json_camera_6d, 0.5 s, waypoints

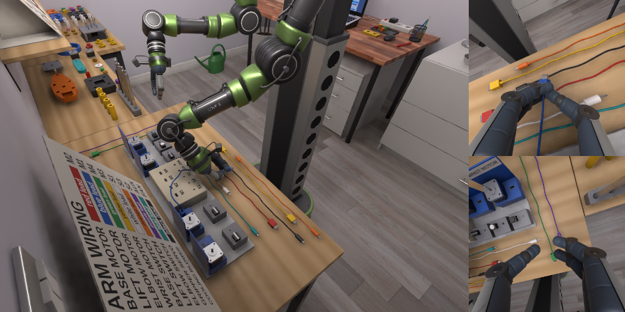R -286 -237 1024, -13 80 58, -39 -58 71, 20, tips 0 -19 146, 12 18 147, -12 18 147. L -38 46 910, 56 30 77, 20 86 -48, 0, tips 0 6 143, 12 1 143, -12 -14 149. Base. Camera 1502, 2 -72 -70
{"right": {"position": [-0.286, -0.237, 1.024], "rotation": [-0.913, 0.132, -0.387, -0.387, -0.585, 0.713], "gripper": 0.020, "thumb": [0.000, -0.019, 0.146], "index": [0.012, 0.018, 0.147], "middle": [-0.012, 0.018, 0.147]}, "left": {"position": [-0.038, 0.046, 0.910], "rotation": [0.802, -0.423, -0.423, 0.200, 0.856, -0.477], "gripper": 0.000, "thumb": [0.000, 0.006, 0.143], "index": [0.012, 0.001, 0.143], "middle": [-0.012, -0.014, 0.149]}, "base": [0.000, 0.000, 0.000]}

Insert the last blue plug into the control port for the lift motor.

{"right": {"position": [-0.286, -0.237, 1.025], "rotation": [-0.914, 0.135, -0.383, -0.386, -0.583, 0.715], "gripper": 0.021, "thumb": [0.000, -0.019, 0.146], "index": [0.012, 0.018, 0.146], "middle": [-0.012, 0.018, 0.147]}, "left": {"position": [-0.038, 0.055, 0.920], "rotation": [0.805, -0.421, -0.419, 0.199, 0.856, -0.477], "gripper": 0.006, "thumb": [0.000, 0.016, 0.145], "index": [0.012, -0.016, 0.146], "middle": [-0.012, -0.015, 0.146]}, "base": [0.000, 0.001, 0.000]}
